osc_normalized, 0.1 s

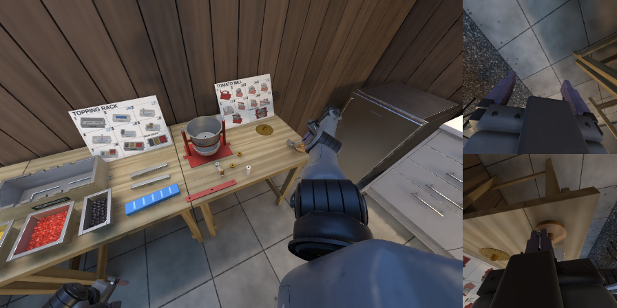R -63 -881 843, 32 10 -94, -59 80 -12, 9. L 568 59 765, 0 0 -100, 0 -100 0, 94. Base. Head -74 48. Camera 182 -76 1499, 19 -64 -74, -96 -28 0

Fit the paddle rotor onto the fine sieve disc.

[-0.003, -0.001, 0.021, 0.000, 0.000, 0.000, 0.99, 0.000, 0.000, 0.000, 0.000, 0.000, 0.000, -1.00, 0.000, 0.000, 0.000, 0.000, 0.000]
